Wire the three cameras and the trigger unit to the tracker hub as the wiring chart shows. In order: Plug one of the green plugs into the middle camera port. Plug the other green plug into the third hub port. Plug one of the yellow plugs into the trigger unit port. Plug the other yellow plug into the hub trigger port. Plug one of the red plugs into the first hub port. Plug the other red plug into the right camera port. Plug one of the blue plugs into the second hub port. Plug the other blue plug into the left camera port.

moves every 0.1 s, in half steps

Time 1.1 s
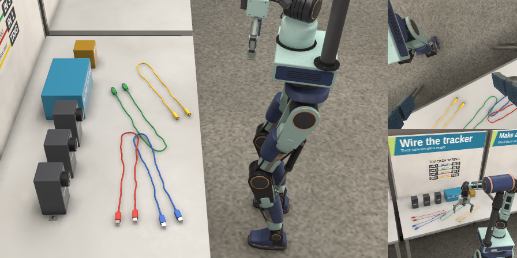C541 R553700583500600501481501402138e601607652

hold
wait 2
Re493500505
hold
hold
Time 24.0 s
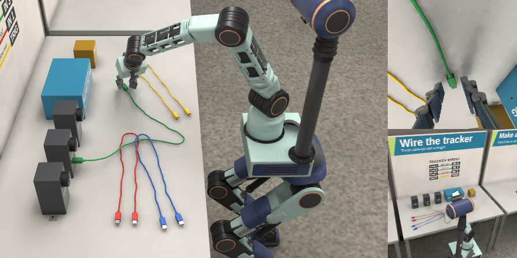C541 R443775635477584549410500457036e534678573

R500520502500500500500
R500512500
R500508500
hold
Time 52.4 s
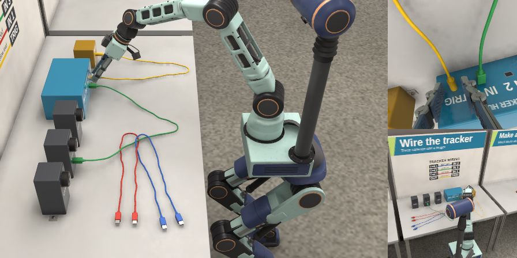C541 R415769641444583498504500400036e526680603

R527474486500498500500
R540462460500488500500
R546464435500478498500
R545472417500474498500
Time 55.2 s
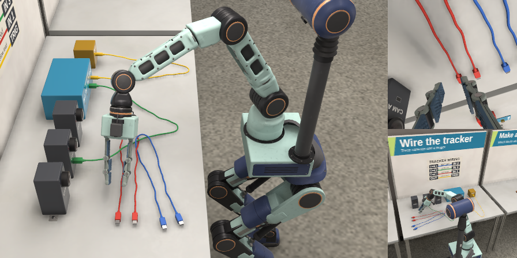C541 R453763496496584446600500492036e531679576

R513514427500478500500
R509512449500484500500
R506510465498490500500
R504508480
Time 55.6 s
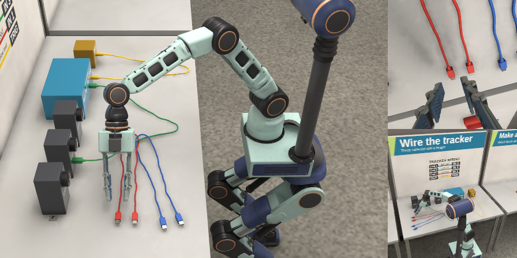C541 R455765486502584446600499503036e525684570

R502506486
R501504492
R501504496
hold
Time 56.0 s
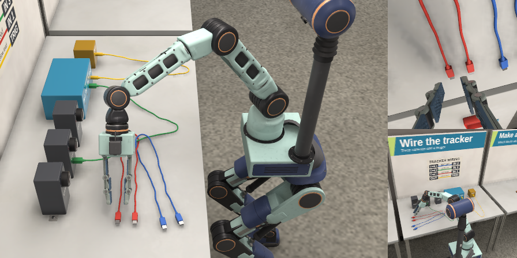C541 R455766484502584446600499503036e524685570

R500502498
hold
R500500500
R500502500
R499516496
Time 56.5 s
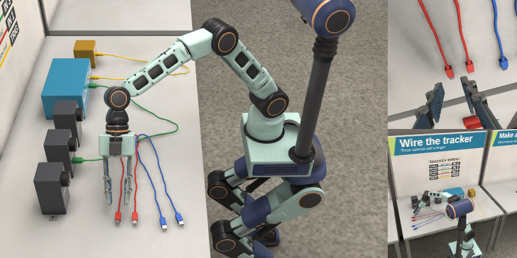C541 R455767484502584446600499503036e524685570

R498530489502498500500
R498540489
R497540493
R498532498
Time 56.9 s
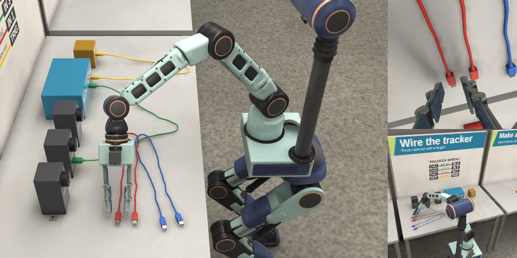C541 R455774482503584446600499504036e521687568

R500520500
R500510500
R500506500
hold
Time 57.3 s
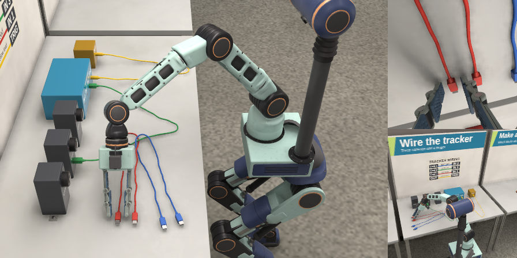C541 R455778482502584446600500504036e520688567

hold
hold
hold
R500500500500498500464
hold
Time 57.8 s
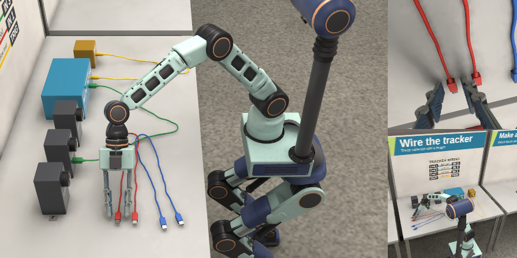C541 R455777482503584446600500504033e520688567

hold
hold
hold
hold
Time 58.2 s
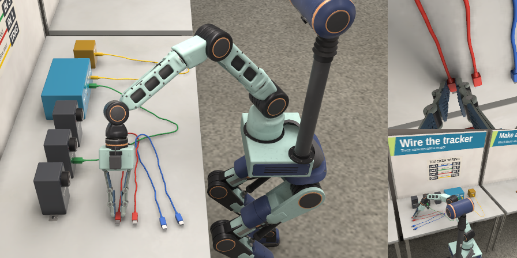C541 R455777482503584446600500505015e520688567

hold
hold
R499480504
R498456510500504500500
R496428520500512500500
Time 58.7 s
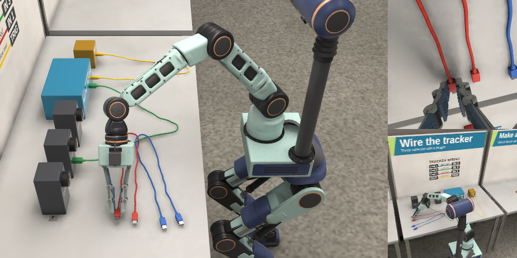C541 R454773483502584446600500503015e522687568

R497412528500520500500
R495404538500524500500
R492404545500526500500
R489410553500526500500
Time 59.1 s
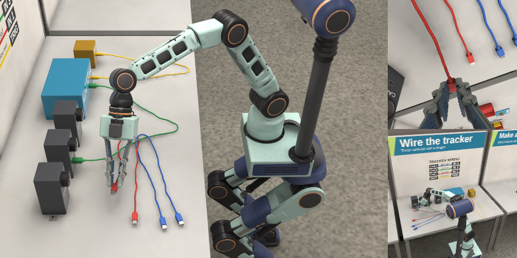C541 R453753491492584446599500486015e532679574

R488414557500526500500
R486414565500526500500
R486420569500526498500
R483428572500526498500
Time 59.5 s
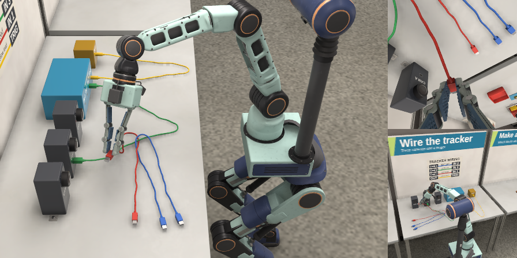C541 R450734505482584449594500466015e542673580

R482432576502528500500
R481432582502528500500
R481438584500526500500
R478446590500526500500
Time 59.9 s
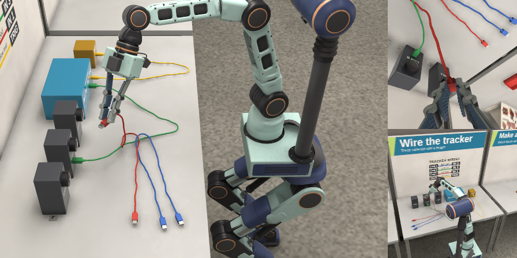C541 R446720523472584454585500447015e549671584

R480450592500526500500
R483460595500528500500
R482470600500528500500
R483488605500528500500
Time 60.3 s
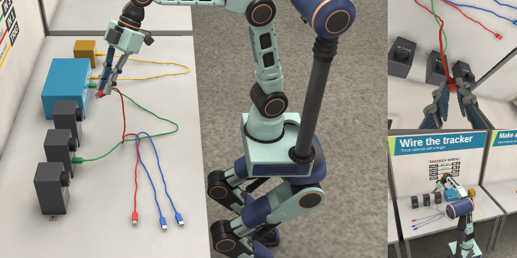C541 R443711544463584460572500431015e553669588

R485506605502528500500
R491530598502526500500
R494548592500526500500
R495566582500528498500
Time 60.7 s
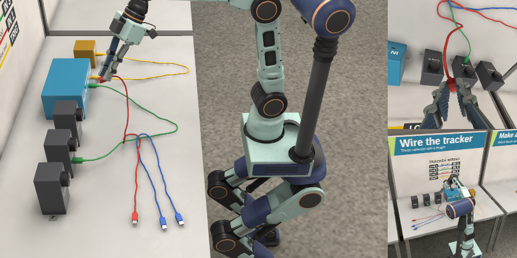C541 R440716565455584469557500418015e559668592

R499578573502528498500
R501584561502528500500
R502588557502528500500
R501590553500526500500
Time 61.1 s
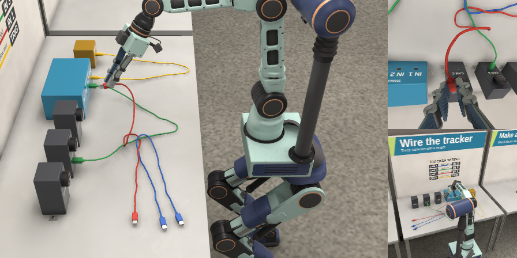C541 R440734580450584479538500408015e563668593

R494594554500526500500
R489592553502528500500
R483592550502528498500
R477580539500524500500
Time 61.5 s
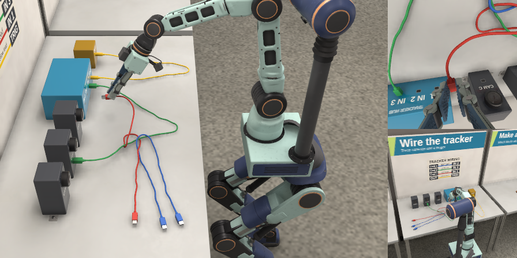C541 R438755591447584490519500402015e559668593

R474570532500520500500
R476548520502516500500
R478532510502510500500
R483518503500504500500e478506488
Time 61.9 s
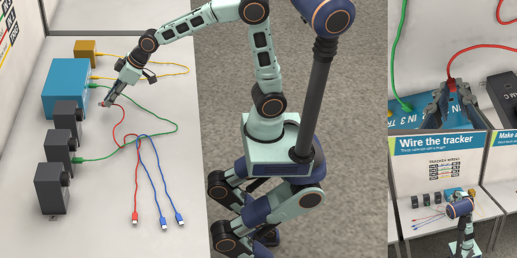C541 R433766596446584497507500400015e550670592

R489510502
R494506501
R493502503
hold
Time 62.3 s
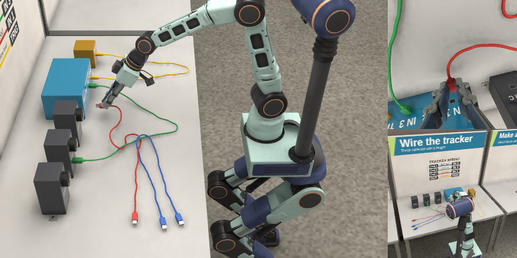C541 R431768597446584496506500400015e547671590

hold
hold
R491498505500502500500
R482496509
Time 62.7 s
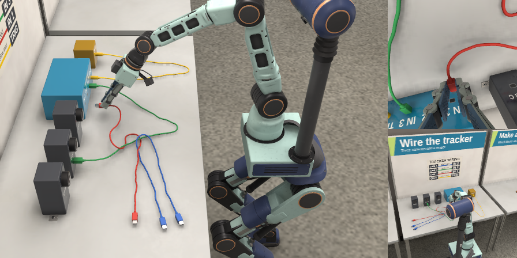C541 R430768597446584497506500400015e547671590

R476496510500502502500
R474496512
R476498510
R480502509
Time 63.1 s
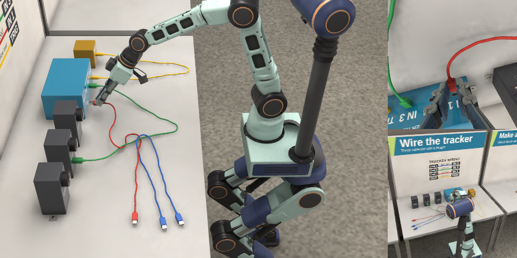C541 R425767599445584497505500400015e542672590

R485504503
R486504500
R488506498
R488506500
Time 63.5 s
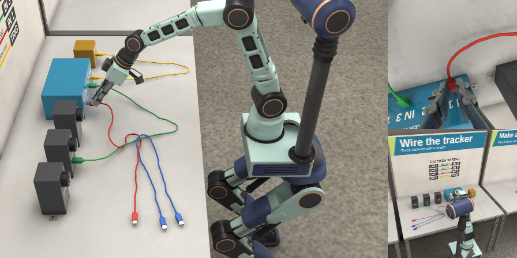C541 R422768600445584497505500400015e539673590

R486500500
R486498500
R488500500
hold
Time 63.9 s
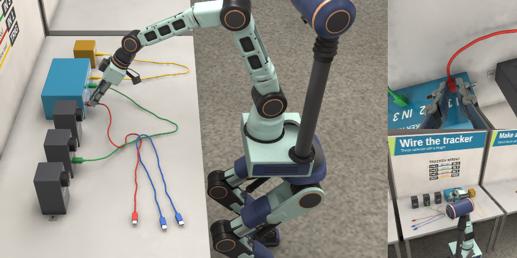C541 R419768600446584497505500400015e537674590

R496500499
hold
hold
R490500500
R484500499
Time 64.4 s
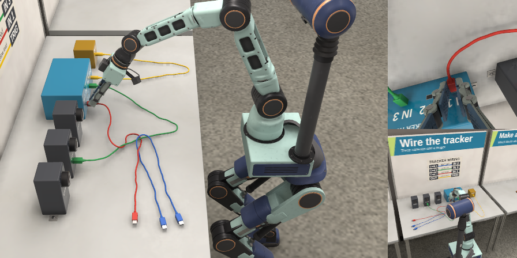C541 R419768600446584497505500400015e537675590

R476500498
R472500499
R476500498
hold
